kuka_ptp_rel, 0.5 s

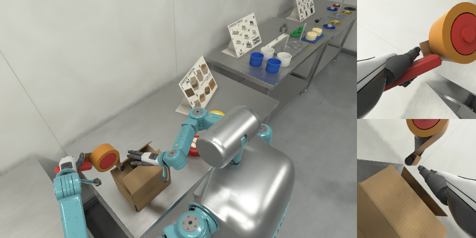R joints 89 1 -86 114 26 -103 91, 445 97 1037, 33 6 -94, 92 18 34, 29, tips 56 104 74, 26 143 97, 4 153 102. L joints 84 68 -43 104 77 -69 3, 559 356 1204, 39 3 -92, -84 43 -34, 0, tips 65 -96 79, 22 -42 79, 4 -44 71. Torso joints 302. Base. Camera -82 457 1946, 47 -54 -70, -78 -62 -4

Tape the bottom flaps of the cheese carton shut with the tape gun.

R: PTP_REL {A1 -6.09, A2 -0.01, A3 -5.65, A4 -7.81, A5 -9.28, A6 8.70, A7 0.27}
R: GRIP(28.8)
L: PTP_REL {A1 17.32, A2 -20.27, A3 -8.02, A4 3.32, A5 -13.90, A6 -23.36, A7 10.67}
L: SET_middle({middle_x 0.8, middle_y 0.9, middle_z -0.4})
